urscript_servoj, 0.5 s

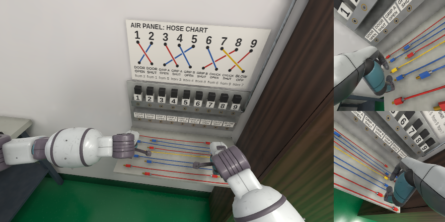R joints 58 39 -51 109 28 -76 33, 731 -130 104, 14 -12 -98, 95 31 9, 12, tips 24 36 133, 26 81 135, 8 54 93. L joints 58 50 -63 117 16 -98 80, 640 274 36, 1 19 -98, -87 -47 -11, 12, tips 24 -35 133, 26 -81 135, 8 -55 93. Torso joints 538. Base. Camera 276 -102 708, 70 35 -63, 48 -88 4
servoj([1.0188, 0.6722, -0.8836, 1.9098, 0.4910, -1.3234, 0.5722]) # right
rq_move(230) # right
set_thumb([0.024, 0.036, 0.133]) # right
set_index([0.026, 0.081, 0.135]) # right
set_middle([0.008, 0.054, 0.093]) # right
servoj([1.0059, 0.8713, -1.1014, 2.0349, 0.2861, -1.7065, 1.4031]) # left
rq_move(229) # left
set_thumb([0.024, -0.035, 0.133]) # left
set_index([0.026, -0.081, 0.135]) # left
set_middle([0.008, -0.055, 0.093]) # left
set_torso([0.538])
set_base([0.000, 0.000, 0.0000])

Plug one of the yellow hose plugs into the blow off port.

servoj([1.0403, 0.5822, -0.9198, 1.6174, 0.4688, -1.1212, 0.4848]) # right
rq_move(229) # right
set_index([0.026, 0.082, 0.135]) # right
set_middle([0.008, 0.054, 0.092]) # right
servoj([0.9983, 0.8710, -1.1022, 2.0159, 0.2779, -1.6828, 1.4026]) # left
set_middle([0.009, -0.055, 0.093]) # left
set_base([0.000, 0.000, -0.0002])
